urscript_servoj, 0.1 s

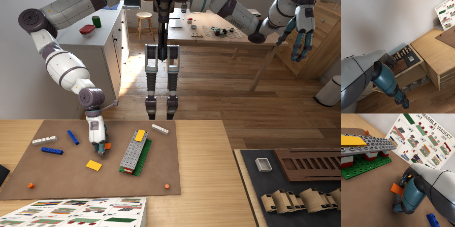R joints 73 59 -88 102 29 -44 65, 702 -307 10, 6 0 -100, 100 6 6, 19, tips 24 31 133, 25 86 135, 9 54 93. L joints 9 60 45 127 71 -100 14, 455 544 412, 0 0 -100, -100 0 0, 119, tips 21 13 152, 30 -130 154, 6 -130 154. Torso joints 529. Base. Camera 1140 -51 748, -66 9 -74, 6 100 6
servoj([1.2794, 1.0377, -1.5311, 1.7728, 0.5068, -0.7675, 1.1370]) # right
rq_move(215) # right
set_thumb([0.024, 0.031, 0.133]) # right
set_index([0.025, 0.086, 0.135]) # right
set_middle([0.009, 0.054, 0.093]) # right
servoj([0.1521, 1.0411, 0.7821, 2.2180, 1.2387, -1.7513, 0.2425]) # left
rq_move(0) # left
set_thumb([0.021, 0.013, 0.152]) # left
set_index([0.030, -0.130, 0.154]) # left
set_middle([0.006, -0.130, 0.154]) # left
set_torso([0.529])
set_base([0.000, 0.000, 0.0000])

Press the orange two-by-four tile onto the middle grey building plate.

rq_move(220) # right
set_thumb([0.024, 0.034, 0.133]) # right
set_index([0.025, 0.083, 0.135]) # right
set_middle([0.008, 0.055, 0.092]) # right
